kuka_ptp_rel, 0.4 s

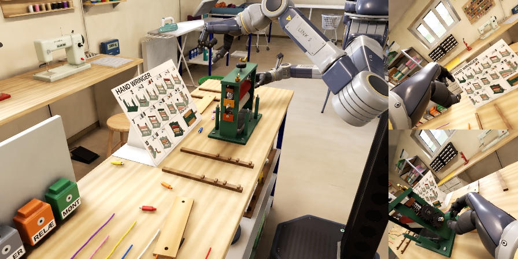R joints 91 27 -86 80 109 -59 -11, 477 -179 116, 3 97 -23, 100 -3 1, 16, tips 14 31 124, 22 63 125, 6 59 126, -10 43 56, -22 41 51. L joints 87 77 -59 115 67 -65 22, 490 362 386, 42 0 -91, -91 0 -42, 21, tips 15 -22 124, 15 -72 125, 7 -44 74, -10 -41 65, -22 -39 59. Torso joints 680. Base. Camera 157 1184 600, 37 -80 -47, -91 -42 0

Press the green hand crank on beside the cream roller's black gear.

R: PTP_REL {A1 -0.26, A2 -1.59, A3 -0.98, A4 0.06, A5 -1.44, A6 1.02, A7 -0.49}
R: GRIP(0.5)
L: PTP_REL {A1 -0.08, A2 0.06, A3 -0.01, A4 0.03, A5 -0.06, A6 -0.03, A7 0.12}
L: GRIP(21.0)
